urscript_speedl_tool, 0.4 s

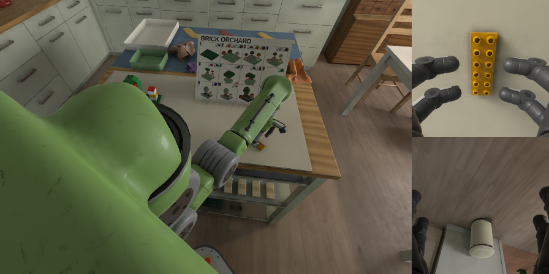R 461 701 -461, 8 98 -19, 93 0 38, 126, tips 18 -74 147, 18 74 147, -18 74 147, -18 -74 147. L 216 616 474, 0 100 0, -76 0 -64, 42, tips 19 29 131, 18 -29 130, -18 -29 130, -18 29 130. Base. Head 52 52. Camera 1518, 0 79 61, 100 0 0

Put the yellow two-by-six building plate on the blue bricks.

speedl(in_tool([0.000, 0.000, 0.000, 0.00, 0.00, 0.00]), a=5) # right
rq_move(0) # right
set_thumb([0.000, 0.000, 0.000]) # right
set_index([0.000, 0.000, 0.000]) # right
set_middle([0.000, 0.000, 0.000]) # right
set_ring([0.000, 0.000, 0.000]) # right
speedl(in_tool([0.000, 0.006, 0.067, 0.00, 0.00, 0.00]), a=5) # left
rq_move(168) # left
set_thumb([0.000, 0.000, 0.000]) # left
set_index([0.000, 0.000, 0.000]) # left
set_middle([0.000, 0.000, 0.000]) # left
set_ring([0.000, 0.000, 0.000]) # left
set_base([0.000, 0.000, 0.000])
set_head([0.00, 0.00])
